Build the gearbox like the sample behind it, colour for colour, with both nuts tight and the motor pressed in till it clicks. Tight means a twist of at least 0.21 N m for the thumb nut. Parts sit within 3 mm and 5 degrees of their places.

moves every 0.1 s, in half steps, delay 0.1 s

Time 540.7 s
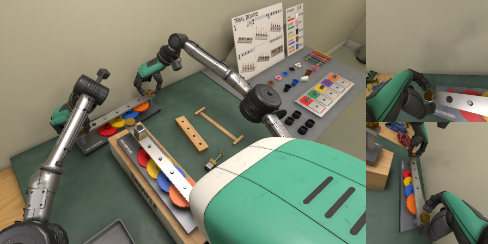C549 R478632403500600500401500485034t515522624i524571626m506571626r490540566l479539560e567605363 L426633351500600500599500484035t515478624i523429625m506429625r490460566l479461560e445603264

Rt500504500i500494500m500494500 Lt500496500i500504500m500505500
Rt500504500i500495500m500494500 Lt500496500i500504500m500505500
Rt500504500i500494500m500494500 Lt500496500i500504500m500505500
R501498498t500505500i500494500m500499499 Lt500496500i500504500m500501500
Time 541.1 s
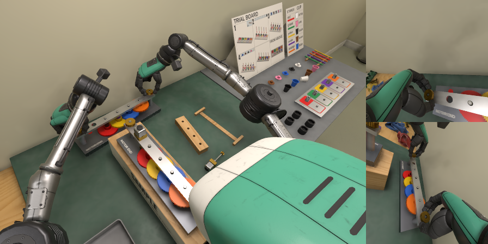C549 R477632402500600500401500485023t515527625i524564626m506565626r490540566l479539560e567605363 L426633351500600500599500484024t515473624i523434625m506434626r490460566l479461560e445603264

R501498498t500504499i500498499m500497498 Lt500501500i500504500
Rt501510497i499496498m500494497r500500498l500501498 Lt500499500i501500500m500502499
Rt501515495i498493497m500490496r500500497l500500497 Lt500493498i500502499m500505498r500500499l500500499
Rt501512497i499494498m500492497 Lt501487497i499504499m500508498r500500497l500500497
Rr500500497l500500497 Lt501487497i499505499m500507498l501500497
R500498500500508500500r500500497 L500498500500510500500m499507498r500500497
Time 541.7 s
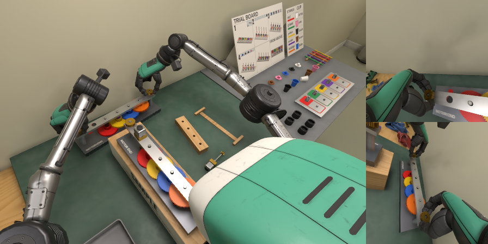C549 R477633402500600500401500485020t515528624i524563625m506564625r490540563l479539557e567605363 L426633351500600500599500484021t515472624i524436625m506435625r490460565l479461559e445603264

R502496501500524500500l501501498 L498498499500528500500t501488497i499505498m499508497r500500497l501499497
R502496501500544500500r500500497l501501498e544486513 L500500497500546500500t501487496
R502496501500560500500t501512497i499494499l500501498 L501500498500564500500t500486496i499505498r500500497e474510450
R503496500500572500500t501514496i498493498m500491497r500501497l500500498 L500498500500580500500t499484495i499507498m500508497r500500497l500500498
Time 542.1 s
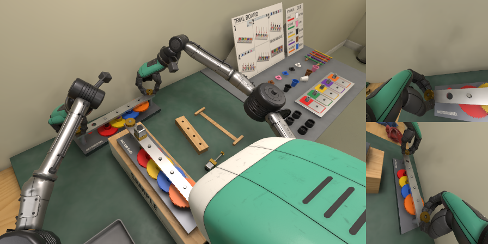C549 R477632403500600500400500503021t515528624i524563625m506564625r490540560l479540555e572603365 L426633351500600500594500465020t516471624i523436625m506436625r490460561l479460555e442604259

R501496498502580501500t501516496i498492498m500490497l500500498 L500498500501590498500t499483495l500500498
R501498498502586501500t501516495i498491497r500501498l500501498 L501498498501598498500r500499497l500500498
R501500498500592500500m499489496 L500498497500604500500l500499498
R502500501500594500500t502516495r499501499 L500498497501604498500e495518493
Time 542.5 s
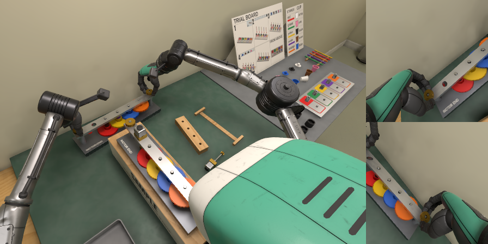C549 R477632402500600500418500558020t515529624i524563625m507564626r490541557l479540552e578597365 L426633351500600499553499415020t516471624i523436625m506436625r491460558l479460553e438609249

R502498501500590500500e449468473 L501498498501600498500
R502498501501584498500 L500498500503594500500t499484495m500509496r499498499l500499499
R502498501501578498500m500491496r500502499 L500498500503586500500
R501498498500566500500 L501498498501572498500
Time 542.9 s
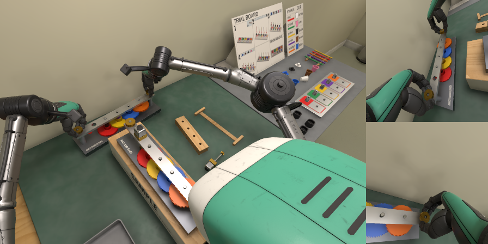C549 R477633403500600500479500598020t516528624i524563625m506563626r490542557l478541551e565591358 L426633351500600500473500404020t516471624i523436625m506436625r490458556l479459551e439612255

R501498498500552500500 L503498500500558500500
R501498498498532499500 L503498500500538500500
R501498498498514499500 L503498500500516500500
L502498501500504500500t498486496i500506498m500508497r500499500
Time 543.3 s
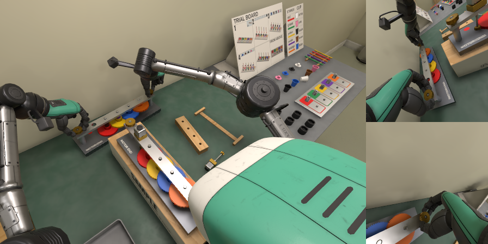C549 R477633403500600500511500599020t516528624i524562625m506563625r490543556l478541551e558592355 L426633351500600500441500419020t516471624i523436625m506436625r490458556l478458551e443611263

Lt498489497i500504499m500506498
hold
Rt500509498i499496499m500496499 L501498498t499494499i499502500m500503499
Rt500499500i500500501m500499500 Lt500499500i499500500m500501500r500501500
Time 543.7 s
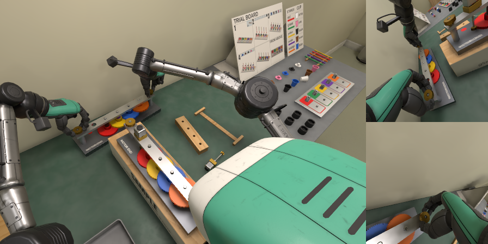C549 R477633403500600500513500599020t516528624i524563625m506563625r490543556l478541551e557592354 L426633351500600500439500420020t515472624i524436625m506436625r490457556l478458551e444610264

Ri500501500m500501500 Lt501501500i500499500m500499500
Rt500498500i500501500m500501500 Lt501501500i500498500m500498500
Rt500498500i500502499m500502499 Lt500501500i500498500m500498500
Rt500498500i500503500m500503500 Lt500502500i500497500m500497500
Rt500493500i500510500m500510500r500498503l500500502 Lt500507500i500493500m500493500r500500503l500502502
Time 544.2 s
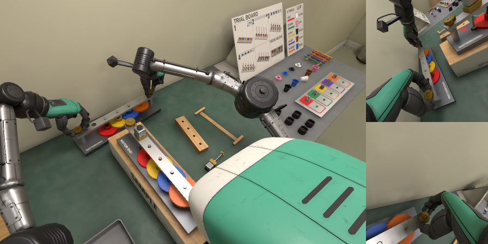C549 R478632403500600500513500599026t515525624i524566625m506566625r490543556l478541551e557592354 L426633351500600500439500420026t516474625i523434625m506433626r490458556l478458551e444610264

Rt500495500i500508500m500508500r500497504l500499503 Lr500501504l500502505
Rr500498507l501498506 Lt499504500i500495500r500503505l500501504
Rr500500504l501498505 Lr500501506l501501506
Rm501500500r500500503l500500503
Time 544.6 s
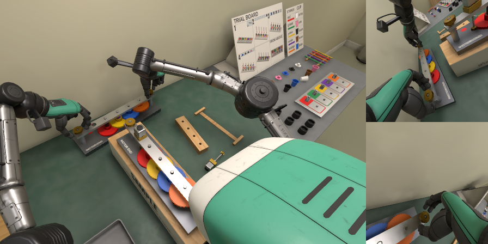C549 R477632403500600500513500599038t515520624i524574625m506574625r490540561l479540556e557592354 L426633351500600500439500420038t515480625i523427625m506427626r490460561l478460555e444610264

Rr500500502l500500502 Lr500499503l501501504
R500498500500490500500r500500502l500500502e510492503 L500498500500490500500r500500502
R500498500500474500500r500500502 L500498500500472500500l500500501
R503496500502458501500r500500502 L501498498500452500500
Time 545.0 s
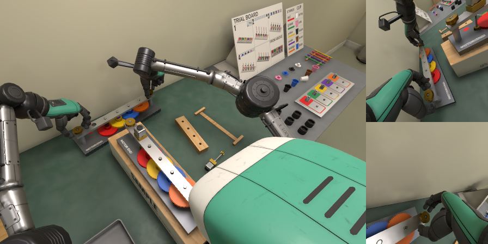C549 R477632403500600500507500600039t515520624i524574625m507574625r490541564l479539559e558591354 L426632351500600500444500417038t515480625i523427625m506427626r490460565l479461559e443610263

R503500500500442500500 L501502498500436500500r500500501
R500498500500430500500 L500498500500422500500
R500500500500420500500e562510528 L500500500500410500500e481488451
R501500498499412502500 L502498501500402500500
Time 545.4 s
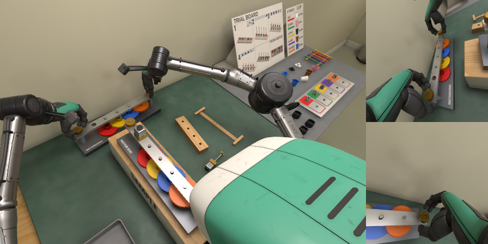C549 R477632403501600500461500592039t515520624i524574625m507574625r490541566l479539559e569592360 L426633351500600499493499400038t515480625i523427625m506427626r490460566l479461559e438612252

R501498498499408502500 L502498501500398500500
R502496501499408502500 L502496501502398501500
R502498501499410502500e505534512 L500498500500400500500e516472531
R500500500499416502500 L500498500500406500500
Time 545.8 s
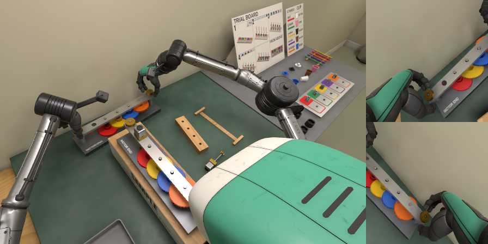C549 R478632403501600500412501547039t515520624i524574625m507574625r490541566l479539559e578598365 L426633351500600500563500423038t515480625i523427625m506427626r490460566l479461559e438608249

R498500499499424502500 L500498500500414500500
R498500499499436502500 L501498498500426500500
R500498500499448502500 L501498498497442500500
R501498498500466500500 L501498498497462500500e522486534
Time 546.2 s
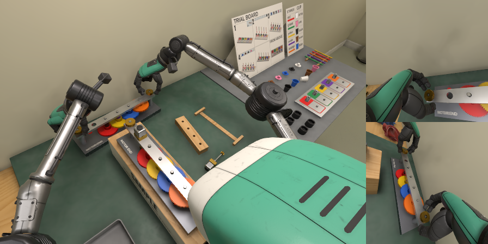C549 R477632403500600500400500491039t515520624i524574625m507574625r490541566l479539559e569604364 L426633351500600501597500476038t515480625i523427625m506427626r490460566l479461559e444603261

R501500498500486500500
L501498498500496500500
hold
hold
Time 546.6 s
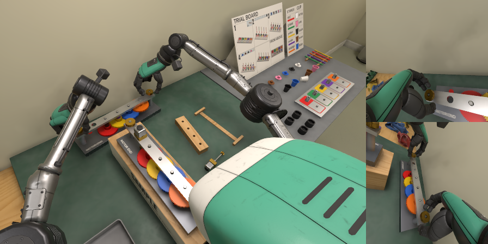C549 R478632402500600500401500485039t515520624i524574625m507574625r490541566l479539559e567604363 L426633351500600501599500484038t515480625i523427625m506427626r490460566l479461559e445602263

Rt500505500i500495500m500495500 Lt500494500i500504501m500506500
Li500504501
Ri500495500m500494500 Lt500494500i500505500m500506500
Rt499504500i500495500m500494500 L501498498t500495500i500507500m500506500
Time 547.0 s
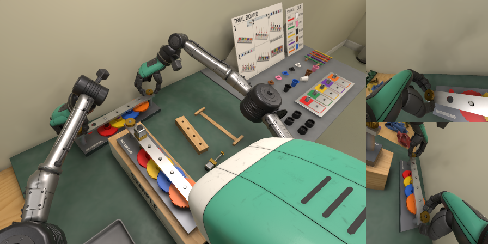C549 R478632403500600500401500485030t516524624i524569625m507569626r490541566l479539559e567604363 L426633351500600500599500484029t515475625i523430626m506432626r490460566l479461559e445602263

Rt499504500i500495500m500494500 Lt500495500i500507500m500506500
Rt500504500i500495500m500494500 Lt500495500i500506500m500506500
Rt500504500i500495500m500500499 Lt500498499i500503499m500501499
Rt500499500i499494500 Lt501492497i499505498m500503498r500500499l500500499
Rt501506498i499497499m499495498 Lt501485495i499508497m500506497r500500497l500500498
